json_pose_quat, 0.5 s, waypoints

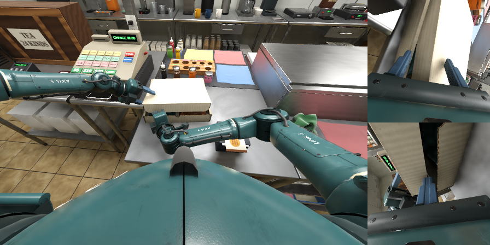R 475 124 80, 86 40 -32, -29 -13 -95, 0. L 572 177 93, 40 -60 -70, 14 -71 69, 71. Base. Head 0 52. Camera 103 0 496, 62 0 -79, 0 -100 0
{"right": {"position": [0.475, 0.124, 0.080], "rotation": [0.494, -0.685, 0.435, -0.312], "gripper": 0.000}, "left": {"position": [0.572, 0.177, 0.093], "rotation": [0.353, 0.910, 0.142, 0.166], "gripper": 0.071}, "base": [0.000, 0.000, 0.000], "head": [0.001, 0.908]}

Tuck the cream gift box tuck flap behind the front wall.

{"right": {"position": [0.483, 0.124, 0.080], "rotation": [0.494, -0.684, 0.435, -0.314]}, "left": {"position": [0.569, 0.177, 0.084], "rotation": [0.350, 0.912, 0.141, 0.160], "gripper": 0.072}, "head": [-0.002, 0.906]}
